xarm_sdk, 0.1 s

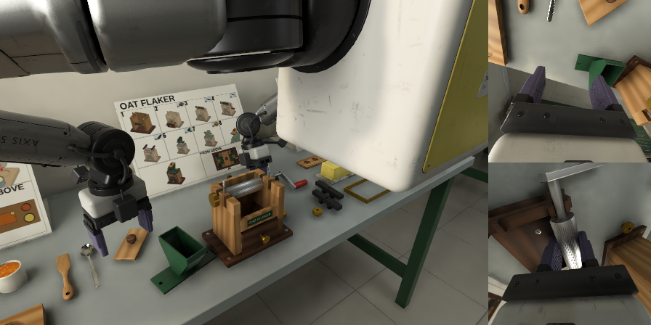R 444 -104 885, -37 1 -93, -93 0 37, 30. L 290 326 987, 0 0 -100, 21 -98 0, 75. Base. Camera -189 381 1349, 74 -50 -45, -56 -83 -1
right.set_servo_cartesian([444.3, -103.8, 885.0, 158.2, 0.3, -90.2])
right.set_gripper_position(273)
left.set_servo_cartesian([290.2, 325.7, 987.1, -180.0, 0.0, 11.8])
left.set_gripper_position(682)
base.move(0.0, 0.0, 0.0)

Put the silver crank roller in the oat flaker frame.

right.set_servo_cartesian([444.2, -103.8, 900.1, 158.6, 0.2, -90.2])
right.set_gripper_position(4)
left.set_servo_cartesian([290.1, 325.5, 987.2, -180.0, 0.0, 11.8])
